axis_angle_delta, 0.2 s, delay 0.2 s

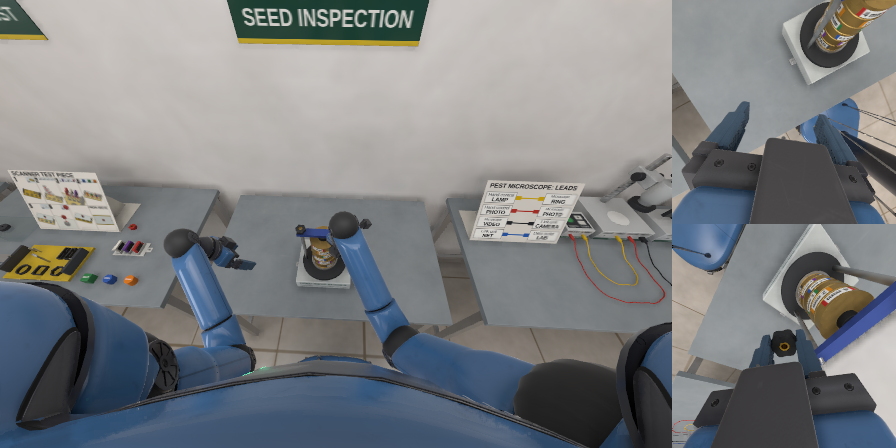R 472 5 1072, 17 0 -98, 64 76 11, 34. L 440 347 1072, 33 -26 -91, -61 -79 0, 94. Base. Camera 103 5 1756, 58 4 -81, 6 -100 0

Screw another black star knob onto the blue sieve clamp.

right position: 2.6 -0.1 1.6; rotation: -0.18 -0.03 0.98 17.4; gripper: 0.0
left position: 0.0 0.0 0.0
base: 0.0 0.0 0.0
